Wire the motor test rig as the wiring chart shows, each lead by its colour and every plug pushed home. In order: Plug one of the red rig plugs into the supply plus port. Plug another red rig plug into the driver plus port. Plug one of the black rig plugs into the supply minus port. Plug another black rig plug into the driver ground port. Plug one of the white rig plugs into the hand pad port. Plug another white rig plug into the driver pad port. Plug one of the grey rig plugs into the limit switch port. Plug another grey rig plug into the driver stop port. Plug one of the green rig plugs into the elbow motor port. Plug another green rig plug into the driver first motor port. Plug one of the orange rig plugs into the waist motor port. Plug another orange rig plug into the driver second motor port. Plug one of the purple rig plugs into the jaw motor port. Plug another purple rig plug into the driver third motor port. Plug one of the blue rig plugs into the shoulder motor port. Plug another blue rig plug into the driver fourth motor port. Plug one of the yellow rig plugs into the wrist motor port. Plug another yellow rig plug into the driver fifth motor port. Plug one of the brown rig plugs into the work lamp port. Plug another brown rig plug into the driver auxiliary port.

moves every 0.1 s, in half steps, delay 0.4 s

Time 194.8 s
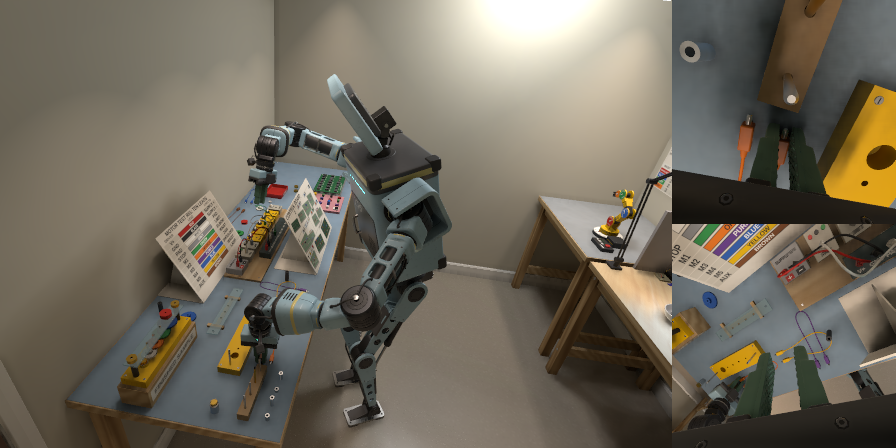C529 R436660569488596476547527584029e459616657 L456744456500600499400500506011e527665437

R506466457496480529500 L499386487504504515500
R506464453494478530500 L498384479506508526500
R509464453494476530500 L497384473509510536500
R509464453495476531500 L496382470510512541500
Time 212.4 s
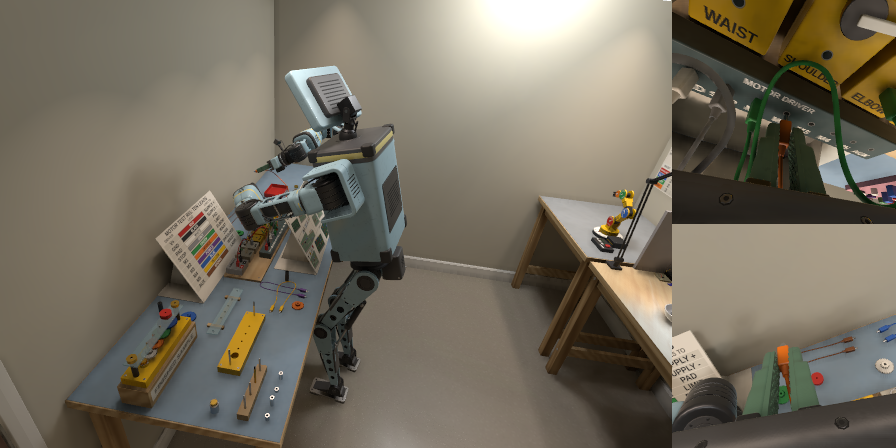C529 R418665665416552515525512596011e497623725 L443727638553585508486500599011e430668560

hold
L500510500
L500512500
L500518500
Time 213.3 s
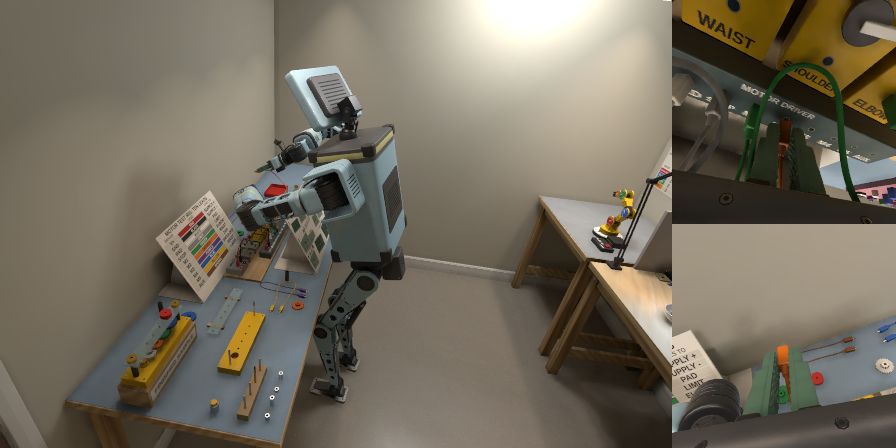C529 R418665665416552515525512596011e497623725 L443729638553584508486500599011e431669560

hold
L500510500499500502500
L500502500500500500510
L500500500
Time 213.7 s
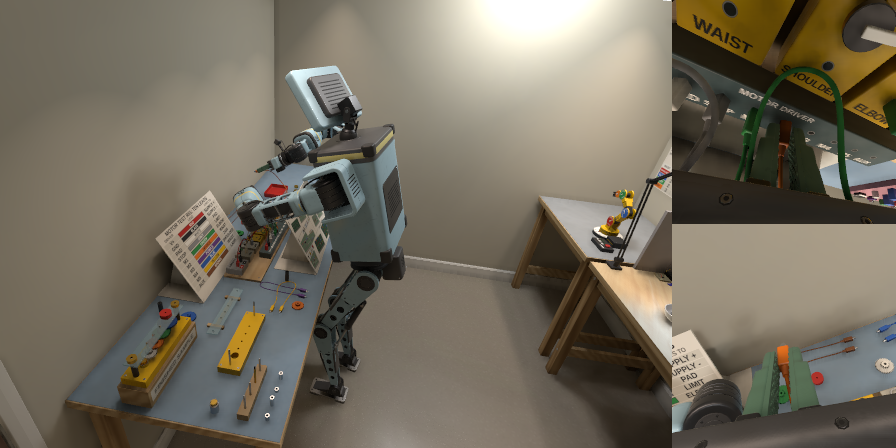C529 R418665665416552515525512596011e497623725 L443730638554584508486500599011e431669560

hold
hold
L498498499
L494492498e494488498
L488484499
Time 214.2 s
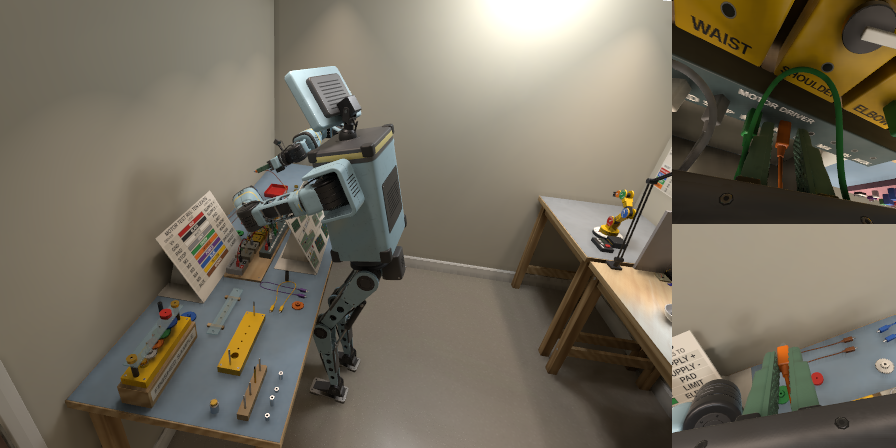C529 R418665665416552515525512596011e497623725 L443730638554584508486500599021e431669560

R498500499498500499500 L480468498
R500502497 L469454495
R497504493499500494500 L456438493
R495510489499500492500 L447426492499500502500
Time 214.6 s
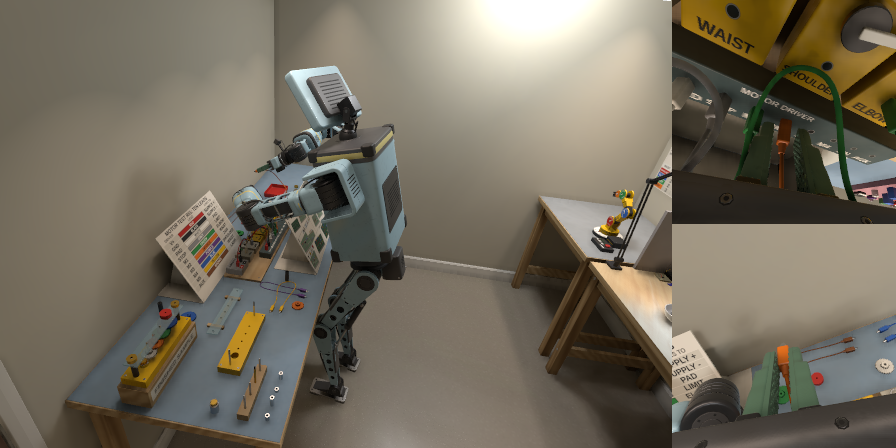C529 R418665665416552515525512596011e497622725 L442728638554584508486500599021e430667560

R492512484498500486500 L443422484499500504500
R489518480497500480500 L444424475498498503500
R488524472494500474500 L452440454496494502500e478460462
R487532466493500468500 L461458434493490503500e478470441
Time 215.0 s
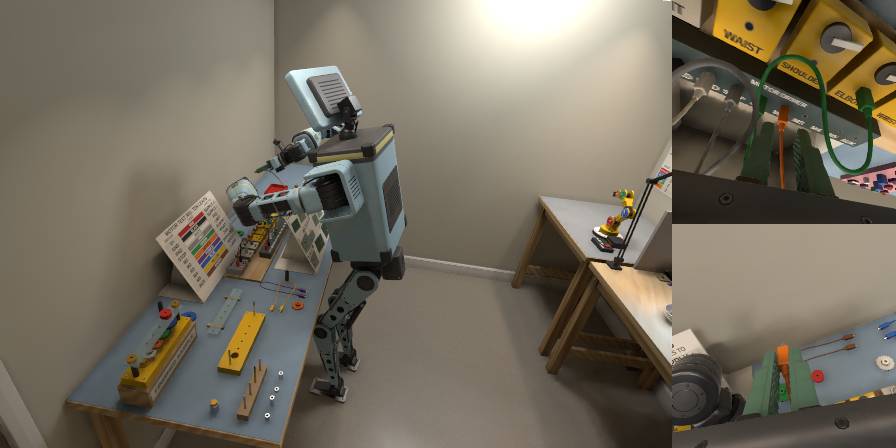C529 R417666664418555515525512596011e496622724 L433715637554584508486500599021e427661559

R484536460492500460500 L471476413490486503500e483484417
R482538456491500457500 L479490402489482502500e489492404
R482538453491500454500 L482494394489480502500
R483538454491500454500 L483494392488482504500
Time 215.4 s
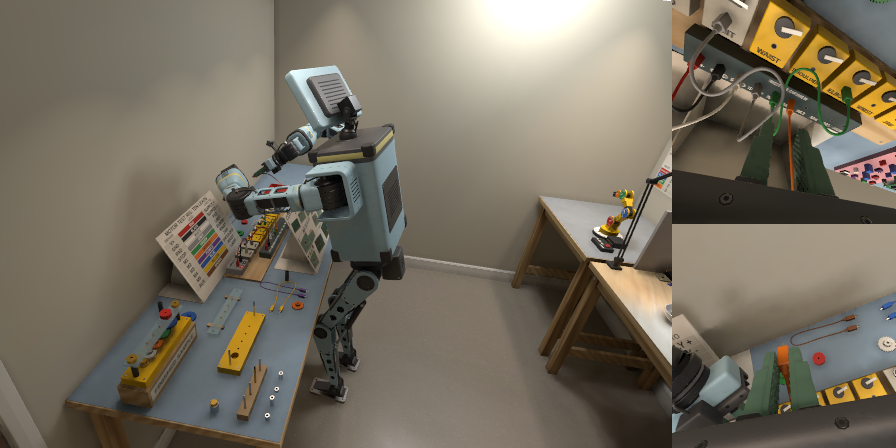C529 R415671659429570512527511596011e490620718 L422702627551586508482502598021e422652551

R483538454491500454500 L484496394488482504500
R486540454489500456500 L485496396489482502500
R488544455489500456500e456524430 L485496404490484500500e515484420
R490550459491500454500 L487498415490486500500
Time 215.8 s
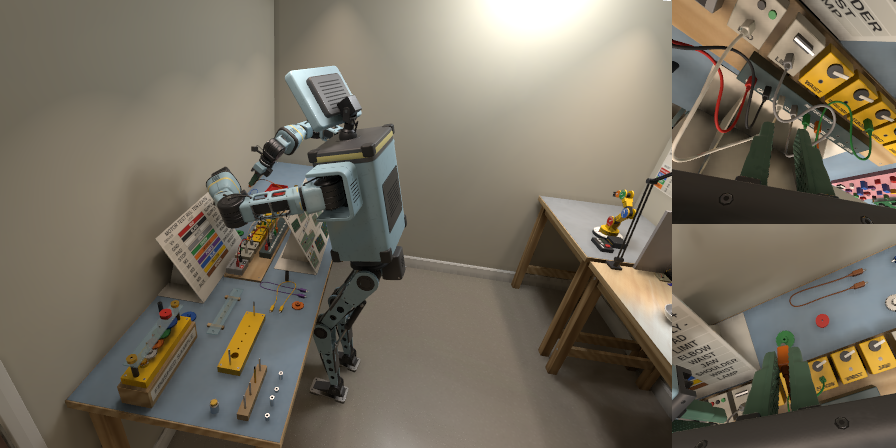C529 R411679649456590507531508595011e479621707 L418700605547588507468509594021e421651530

R494560464491500454500 L489498439492488501500
R500576468489500456500 L493500461494492501500
R503586475490500461500 L497498480
R507592480493502468500
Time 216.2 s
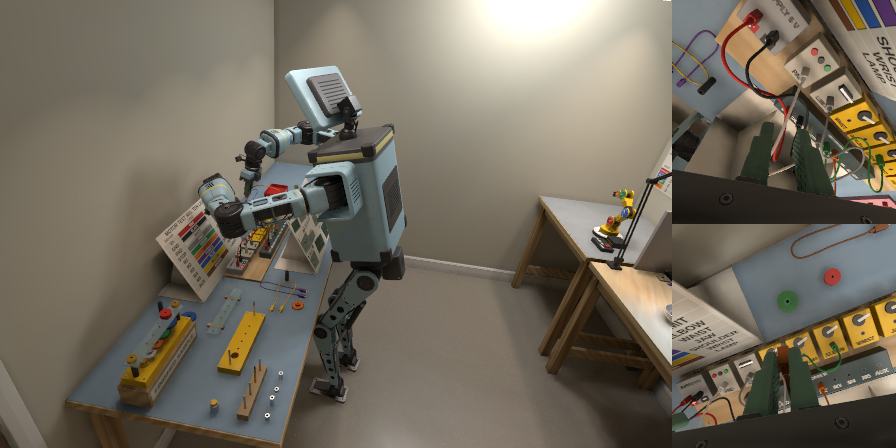C529 R408689639489599499532504595011e469626692 L415699584545589506456516589021e424648512

R510586483496502478500
R514574483499500487500
R524558480e504528488
R534546475500500500500e505518511
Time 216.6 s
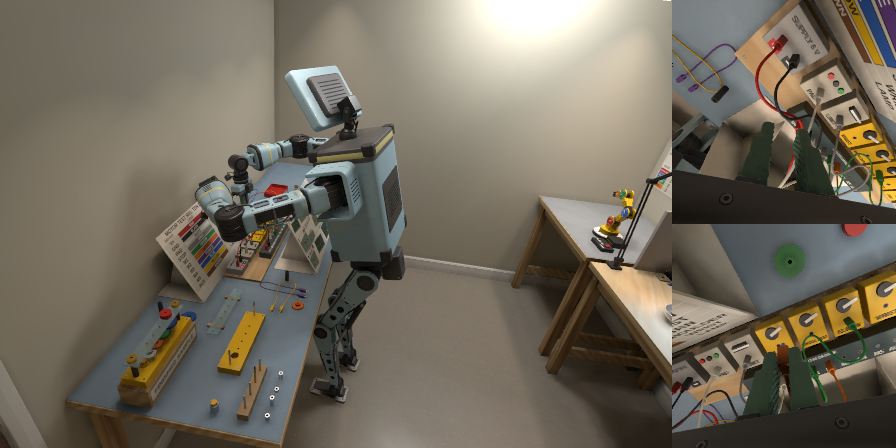C529 R409707633519598492533501594011e464640675 L414699579544589506453518586021e426647507

R537530475e505512521
R538520473e505510518
R529514479
R519508484
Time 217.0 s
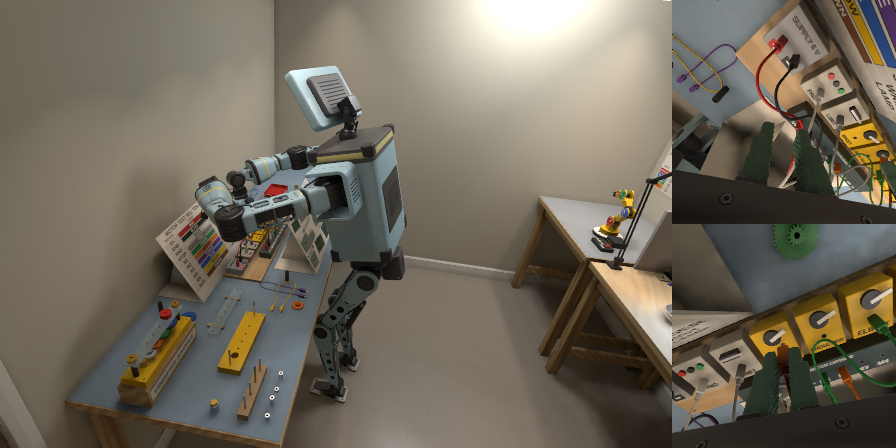C529 R414720628525596492533500594011e465648670 L414699579544589506453518587021e426647508

R510504492
hold
hold
R500500500
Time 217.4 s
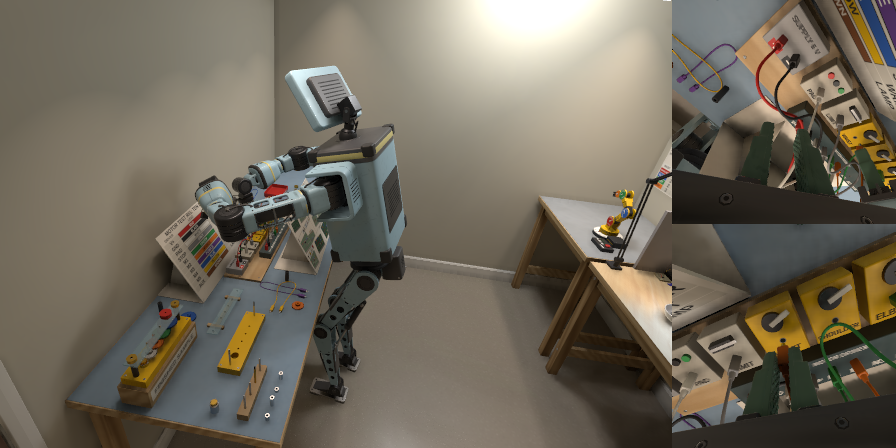C529 R420723624525597492533500594011e465649673 L414699579544589506453518587021e426647508

hold
hold
hold
L501500498
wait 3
R500504500
R500508500498500499500
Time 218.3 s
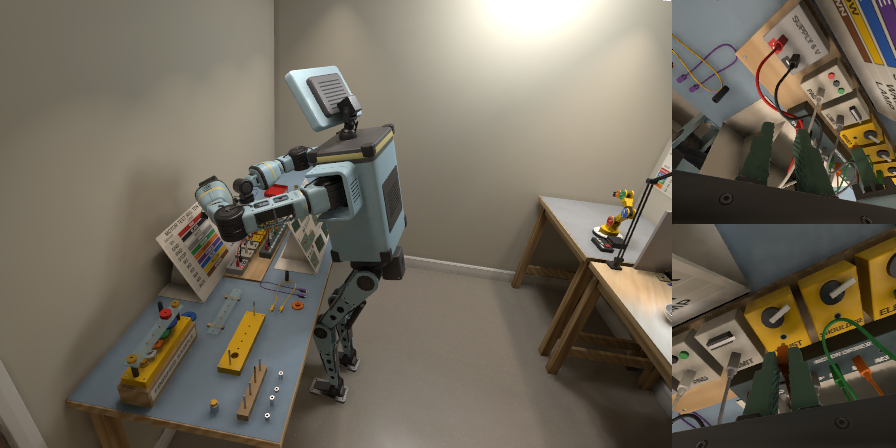C529 R421724623525596491533500594011e466650673 L414699579544589506453518587021e426647507

R502512501
R502514501
R502518501
R500518500
R500520500
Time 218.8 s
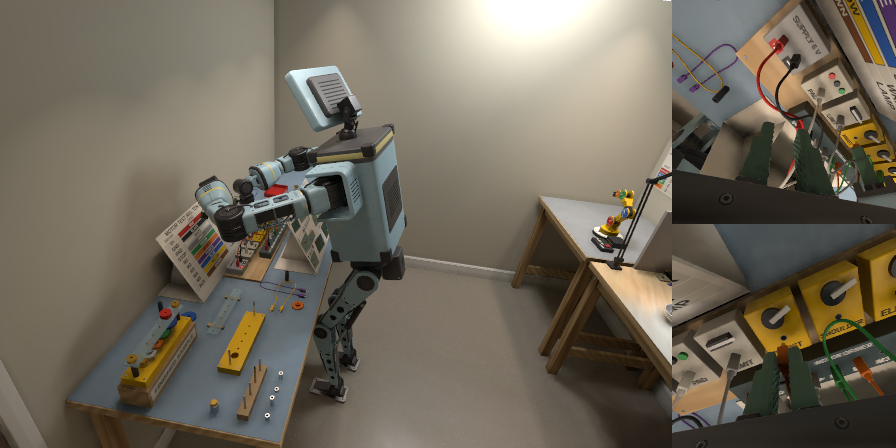C529 R421725623525596491533500594011e466651673 L414699579544589506453518587021e426647507

R500522500
R500524500
R500524500
hold
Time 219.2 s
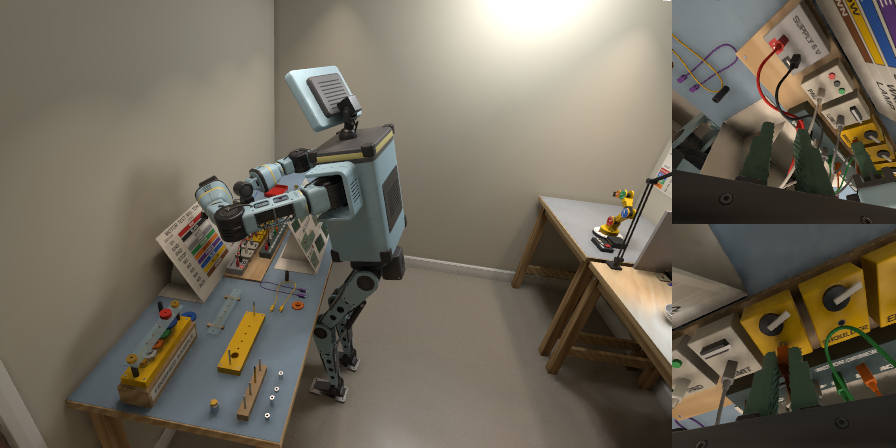C529 R421728624526596491533500594011e466653672 L414699579544589506453518587021e426647507

hold
R500508500500500500500
R500500500500500500510 L497500500
hold
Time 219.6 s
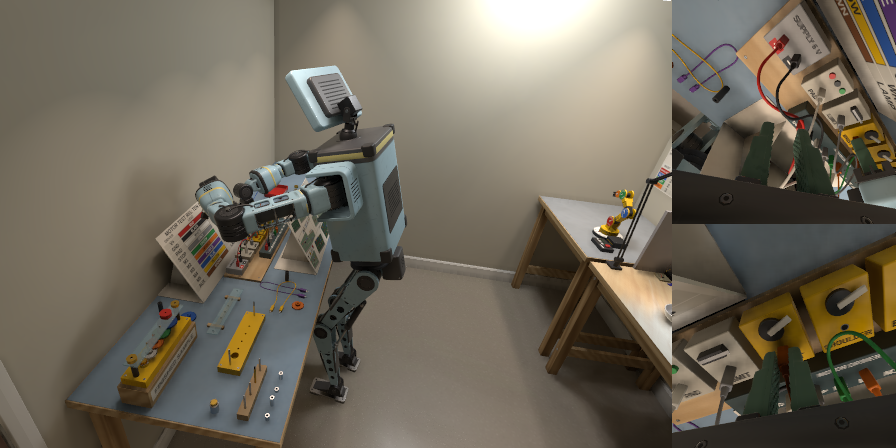C529 R421729624526596491533500594011e466653671 L414699579544589506453518587021e426647507

R498498499
hold
R500496500 L500500500500500500509
R497490500
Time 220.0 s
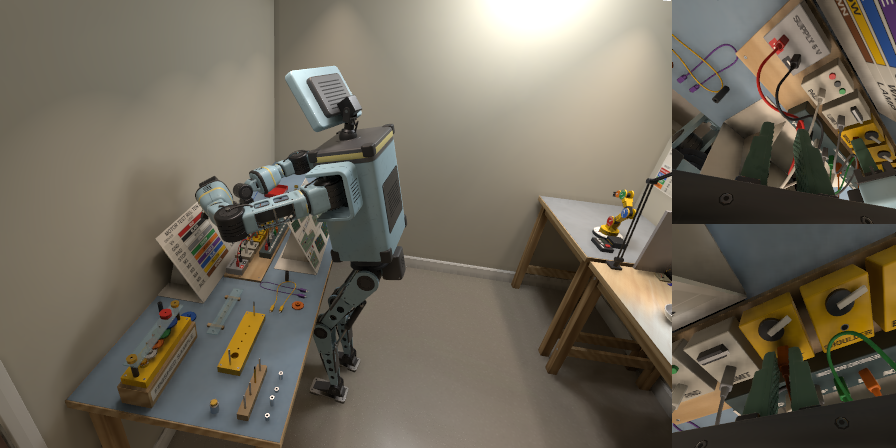C529 R421730624526596491533500594021e466654671 L414699579545589506453518587021e426648507

R493480503
R490464503
R488450506e493468507
R484432506e491458506
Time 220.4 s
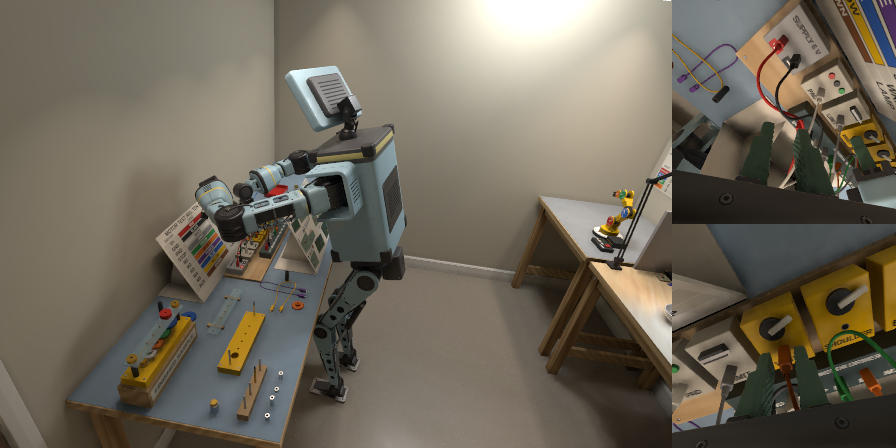C529 R421729624526596491533500594021e466653671 L414699579544589506453518587030e426647507

R480416508e491452506
R480404511e493448510 L500500500499498502500
R486396512499500502500e497444518 L501496498497494500500
R497392518498498506500e503440534 L500492497496486502500
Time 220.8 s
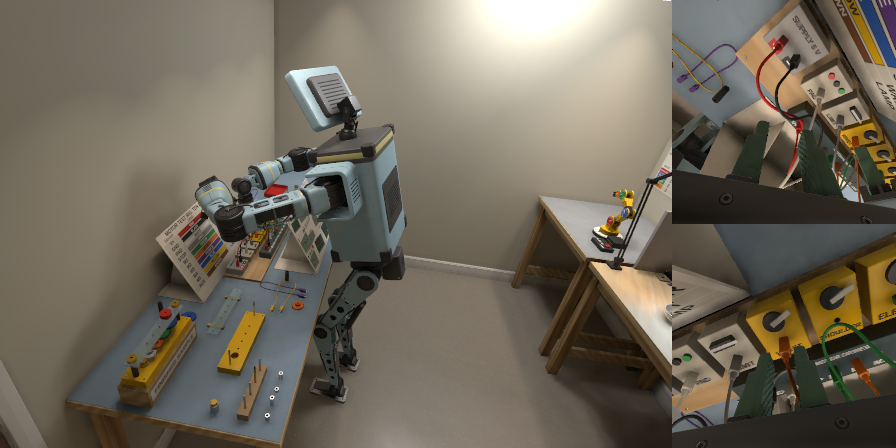C529 R418720624526596491533500594021e465647673 L414699579545589506453518587030e426647507

R509392521499496509500e510440549 L498488496495478504500
R522398525498496510500e516442560 L499486494492470504500
R528400530498496513500 L499480494491464506500
R533406533497496518500 L497480493490456508500
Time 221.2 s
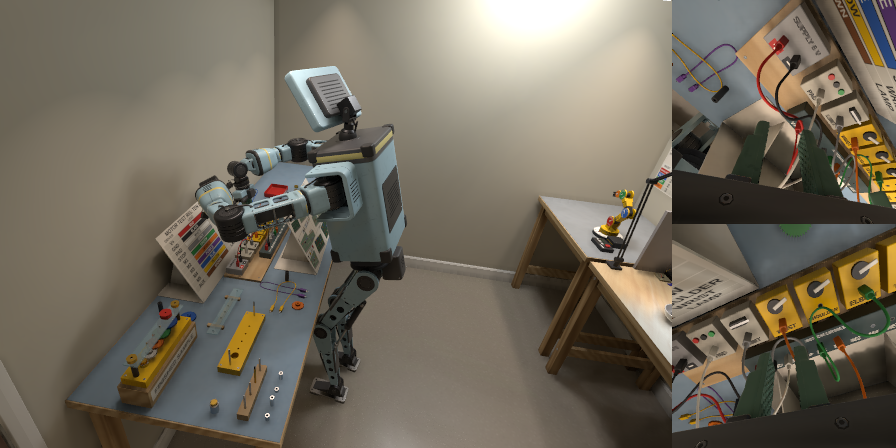C529 R415699627524597490533501594021e464634677 L414698579544590506450519585030e426647507

R540420538496494519500 L499484492487452508500
R544434541497494522500 L497488490486446510500
R547446545495494524500e557470579 L495490489486442510500e511482474
R548456543495492521500 L495492489486442510500e510482475
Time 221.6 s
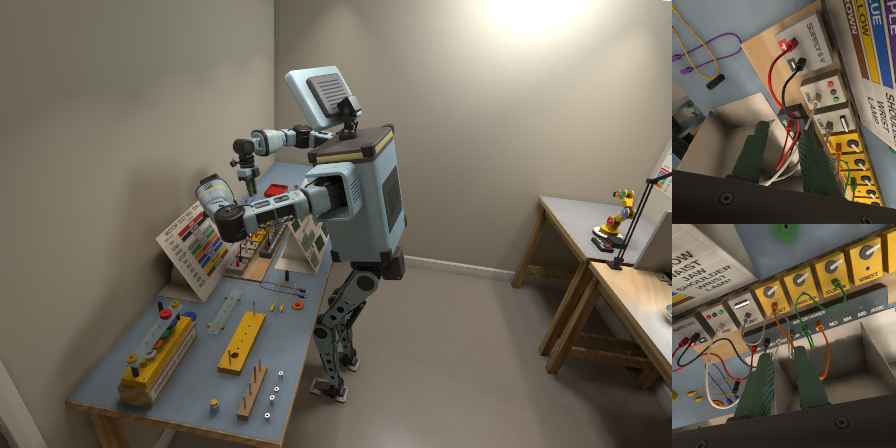C529 R419676633515598490530506595021e469623692 L413694577538592510431521569030e427644502

R543462540496492519500 L496494488487448508500e508486481
R531474529497496515500 L497498490489462505500
R519480518498498510500 L496496495495476504500
R509494509 L500500497496488502500
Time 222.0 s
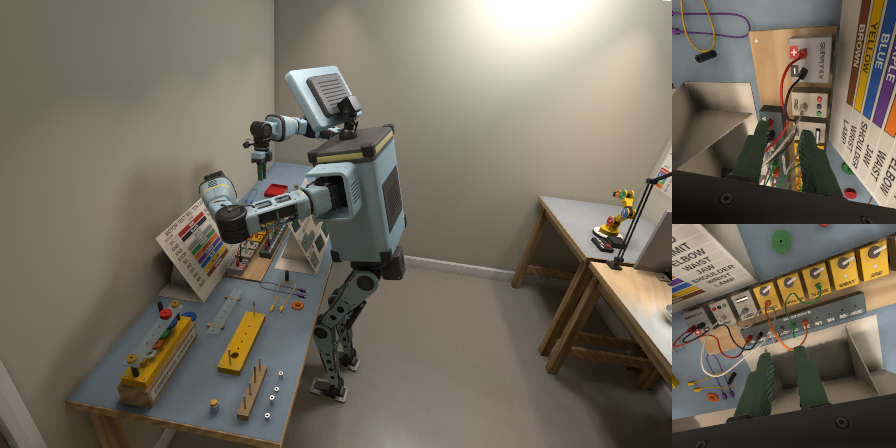C529 R429662642498599487524513596021e481616709 L413692575526596514408520533030e430641496

hold
L500500500500500500500
hold
B499500501
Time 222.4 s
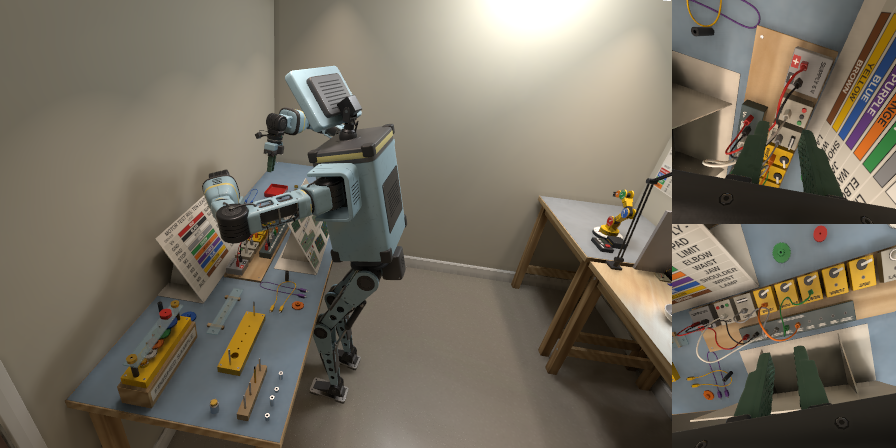C529 R435657647488598485519517597021e488615716 L412691574519597513402518508030e431640495

R500500500 B495497507
B486491518
L503498500 B476485531
B467478543
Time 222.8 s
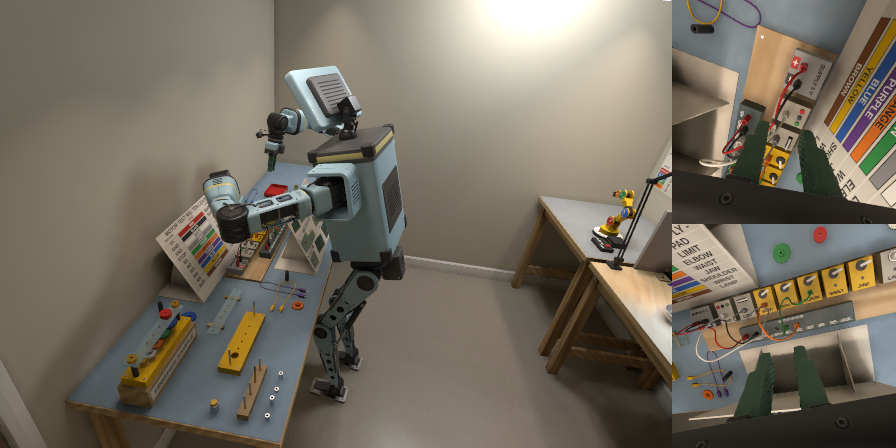C529 R435657647488598485519517597021e488615716 L412691573518597513402518507030e431640495

B460472553
B454468561
B450465567
B448463571
